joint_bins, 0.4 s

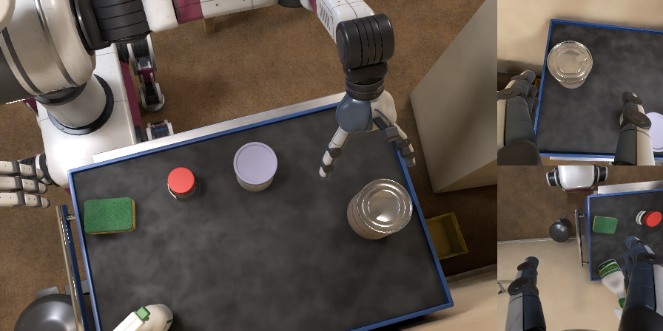R joints 169 6 65 74 -27 -99 -32, 461 3 1256, 0 0 -100, 0 100 0, 126, tips 0 -75 145, 23 74 147, 0 74 147, -23 74 147. L joints 158 93 75 97 -90 -91 94, 520 597 1124, 60 -1 -80, 0 -100 1, 126, tips 0 76 145, 23 -74 146, 0 -74 147, -23 -74 147. Torso joints 134. Camera 691 338 2023, -23 6 -97, 26 97 0

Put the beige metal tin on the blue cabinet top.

128 128 128 128 128 128 128 255 128 128 128 128 128 128 128 128 128 128 128 128 125 125 124 110 129 136 113 255 128 128 128 128 128 128 128 128 128 128 128 128 128
